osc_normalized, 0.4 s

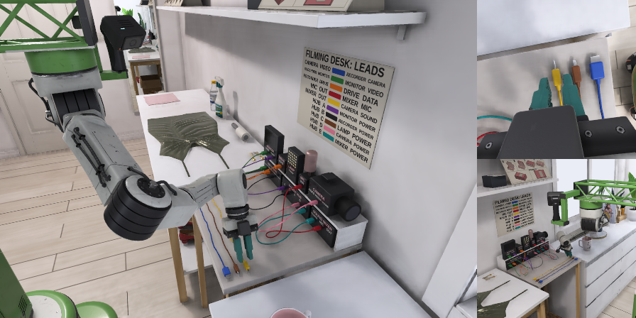R 696 -239 833, 0 -42 -91, -100 -1 0, 20. Base. Camera 473 -799 1492, 30 82 -48, 94 -35 -1

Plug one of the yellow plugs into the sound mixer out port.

[0.005, -0.020, -0.086, 0.000, 0.000, 0.000, 0.58, 0.000, 0.000, 0.000]
